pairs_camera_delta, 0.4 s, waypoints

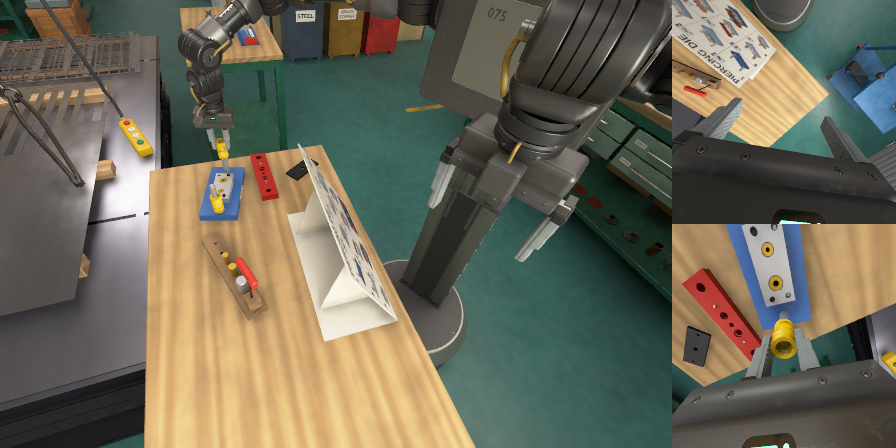R -361 -249 1047, -6 65 75, -100 1 -9, 30. L 177 -2 413, -6 65 76, 74 54 -40, 110. Base. Camera 1635, 6 -65 -76

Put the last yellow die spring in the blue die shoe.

R: position x=-1 y=+7 z=+8 rotation rx=+0.0 ry=+0.0 rz=+0.2 grip=-6 | L: position x=+1 y=+0 z=+0 rotation rx=+0.0 ry=-0.4 rz=-0.4 | base forward=+0 left=+0 turn_left=+0.0
